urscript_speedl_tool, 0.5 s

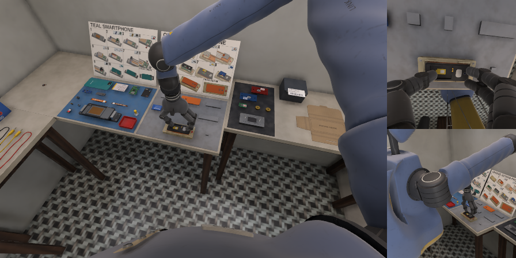R -65 684 513, 9 100 -3, 97 -10 -22, 61, tips 0 -43 170, 15 41 170, -15 41 170. Base. Head -4 54. Camera 1539, 0 81 58, 100 0 0

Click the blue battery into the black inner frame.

speedl(in_tool([0.102, -0.142, -0.018, 0.08, 0.04, -1.37]), a=5)
rq_move(195)
set_thumb([0.000, 0.021, -0.018])
set_index([0.000, -0.021, -0.011])
set_middle([0.000, -0.021, -0.011])
set_base([0.000, 0.000, 0.000])
set_head([0.00, 0.00])
